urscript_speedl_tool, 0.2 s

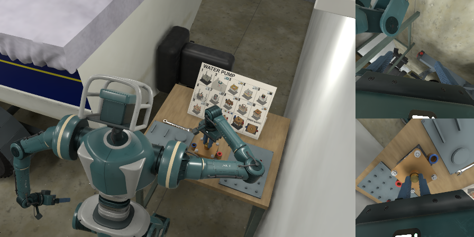R 222 1339 1117, 0 100 1, -68 0 73, 20. L -522 1726 1025, 61 64 46, -79 46 41, 110. Base. Camera 2283, 4 72 69, 100 -6 0

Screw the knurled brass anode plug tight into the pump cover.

speedl(in_tool([0.002, 0.000, 0.001, 0.00, 0.04, 1.42]), a=5) # right
rq_move(219) # right
speedl(in_tool([0.000, 0.000, 0.000, 0.00, 0.00, 0.00]), a=5) # left
rq_move(0) # left
set_base([0.000, 0.000, 0.00])
